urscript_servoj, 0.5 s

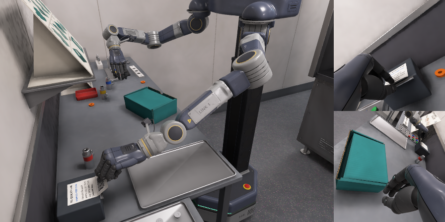R joints 44 71 -64 68 99 -91 -62, 532 -201 153, -5 5 -100, 11 99 5, 4, tips 15 37 124, 21 56 126, 4 57 125, -12 57 122, -27 59 109. L joints 43 81 -120 40 76 10 32, 769 405 94, 57 -4 -82, -82 -2 -57, 0, tips 15 -40 125, 16 -55 126, 6 -43 74, -10 -40 66, -22 -39 60. Torso joints 603. Base. Camera 784 904 570, -35 -79 -50, -91 42 -4
servoj([0.7745, 1.2334, -1.1101, 1.1906, 1.7250, -1.5809, -1.0794]) # right
rq_move(244) # right
set_thumb([0.015, 0.037, 0.124]) # right
set_index([0.021, 0.056, 0.126]) # right
set_middle([0.004, 0.057, 0.125]) # right
set_ring([-0.012, 0.057, 0.122]) # right
set_little([-0.027, 0.059, 0.109]) # right
servoj([0.7455, 1.4119, -2.0929, 0.7016, 1.3236, 0.1684, 0.5627]) # left
rq_move(255) # left
set_thumb([0.015, -0.040, 0.125]) # left
set_index([0.016, -0.055, 0.126]) # left
set_middle([0.006, -0.043, 0.074]) # left
set_ring([-0.010, -0.040, 0.066]) # left
set_little([-0.022, -0.039, 0.060]) # left
set_torso([0.603])
set_base([0.000, 0.000, 0.0000])

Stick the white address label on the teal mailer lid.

servoj([0.7758, 1.2332, -1.1099, 1.1928, 1.7251, -1.5810, -1.0785]) # right
rq_move(243) # right
set_index([0.021, 0.057, 0.126]) # right
set_middle([0.004, 0.056, 0.125]) # right
set_ring([-0.012, 0.058, 0.122]) # right
set_little([-0.027, 0.060, 0.109]) # right
servoj([0.7372, 1.4277, -2.1106, 0.6973, 1.3166, 0.1678, 0.5970]) # left
rq_move(253) # left
set_thumb([0.016, -0.052, 0.120]) # left
set_index([0.019, -0.038, 0.119]) # left
set_middle([0.006, -0.043, 0.069]) # left
set_ring([-0.010, -0.040, 0.061]) # left
set_little([-0.020, -0.039, 0.055]) # left
set_base([0.000, 0.000, -0.0002])
